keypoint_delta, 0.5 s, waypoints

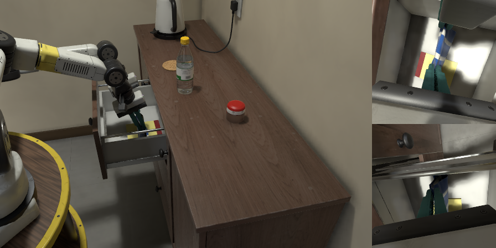R -172 758 1004, 26 95 14, -91 29 -28, 5. L -204 749 1107, 34 94 -6, -91 31 -27, 3. Camera 884, 0 60 80, 100 0 0

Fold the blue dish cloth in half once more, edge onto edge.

R483520503469510490477502494 L489520505473505493466513490
